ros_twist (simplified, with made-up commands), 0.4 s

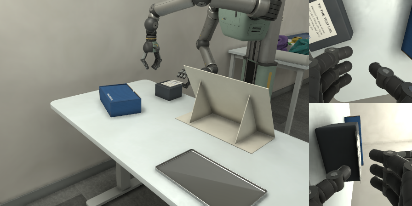R 403 -34 827, 90 43 0, 0 0 100, 26, tips 0 -23 145, 23 21 147, 0 21 147, -23 21 147. L 601 -30 928, 0 1 -100, 100 6 0, 24, tips 0 21 145, 23 -20 147, 0 -20 147, -23 -20 147. Base. Camera 1069 1487 1361, -29 -88 -38, -95 30 2

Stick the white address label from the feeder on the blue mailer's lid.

right_twist: {linear: {x: 0.052, y: 0.017, z: -0.003}, angular: {x: 0.00, y: 0.00, z: 0.00}}
right_gripper: {position: 0.014}
right_thumb: {thumb_x: 0.000, thumb_y: 0.014, thumb_z: -0.003}
right_index: {index_x: 0.000, index_y: -0.007, index_z: -0.001}
right_middle: {middle_x: 0.000, middle_y: -0.007, middle_z: -0.001}
right_ring: {ring_x: 0.000, ring_y: -0.008, ring_z: -0.001}
left_twist: {linear: {x: 0.000, y: 0.000, z: 0.000}, angular: {x: 0.00, y: 0.00, z: 0.00}}
left_gripper: {position: 0.023}
left_thumb: {thumb_x: 0.000, thumb_y: 0.000, thumb_z: 0.000}
left_index: {index_x: 0.000, index_y: 0.000, index_z: 0.000}
left_middle: {middle_x: 0.000, middle_y: 0.000, middle_z: 0.000}
left_ring: {ring_x: 0.000, ring_y: 0.000, ring_z: 0.000}
cmd_vel: {linear: {x: 0.000, y: 0.000}, angular: {z: 0.000}}
